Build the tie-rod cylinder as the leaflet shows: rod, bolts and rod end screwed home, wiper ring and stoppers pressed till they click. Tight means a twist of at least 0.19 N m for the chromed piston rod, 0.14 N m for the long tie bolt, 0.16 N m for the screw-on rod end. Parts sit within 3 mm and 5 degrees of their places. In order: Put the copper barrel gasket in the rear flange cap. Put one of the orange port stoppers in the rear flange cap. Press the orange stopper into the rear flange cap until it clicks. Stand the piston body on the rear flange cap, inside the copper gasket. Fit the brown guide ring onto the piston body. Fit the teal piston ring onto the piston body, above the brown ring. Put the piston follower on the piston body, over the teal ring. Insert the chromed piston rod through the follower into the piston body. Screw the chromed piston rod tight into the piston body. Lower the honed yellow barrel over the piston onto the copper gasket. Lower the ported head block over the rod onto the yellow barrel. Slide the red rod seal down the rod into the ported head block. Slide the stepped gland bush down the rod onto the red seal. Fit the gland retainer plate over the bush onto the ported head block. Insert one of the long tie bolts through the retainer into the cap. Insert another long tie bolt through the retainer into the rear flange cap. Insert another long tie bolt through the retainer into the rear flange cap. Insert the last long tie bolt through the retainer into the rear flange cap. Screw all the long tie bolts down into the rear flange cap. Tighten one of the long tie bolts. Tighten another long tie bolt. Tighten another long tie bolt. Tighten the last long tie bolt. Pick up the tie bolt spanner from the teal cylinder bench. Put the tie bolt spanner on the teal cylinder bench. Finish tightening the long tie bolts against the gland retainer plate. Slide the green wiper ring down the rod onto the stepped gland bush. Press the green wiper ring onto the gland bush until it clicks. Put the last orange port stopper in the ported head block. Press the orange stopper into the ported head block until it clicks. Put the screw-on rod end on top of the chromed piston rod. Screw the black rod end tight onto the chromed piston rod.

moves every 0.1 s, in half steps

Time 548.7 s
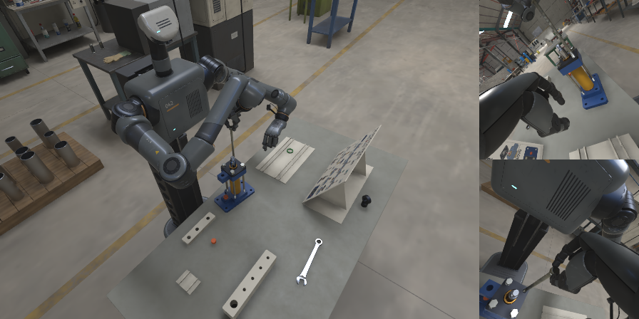C545 R480667464495600504438494578004t517531623i525559624m506545563r486542557e443646384 L520717485486596476548528583013t516475623i525433625m506456575r487460567e482678580

R500506500
R500506500
R498506500
R498504500
R500502498
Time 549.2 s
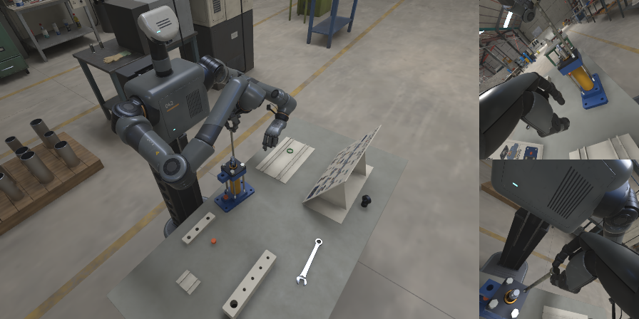C545 R480669464495600504438494578004t516532623i525559624m506545563r486543557e442647384 L520717485486596476548528583013t516475623i525433625m506456575r487460567e482678580

hold
hold
hold
R498508502
R498518502
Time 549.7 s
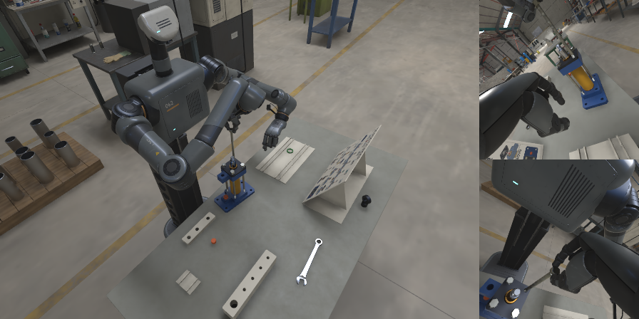C545 R480670464495600503438494578004t516532623i525559624m506545563r486543557e442648384 L520717485486596476548528583013t516475623i525433625m506456575r487460567e482678580

R498526500500500498500
R498534500
R496540501
R496546501498500498500
R498552500
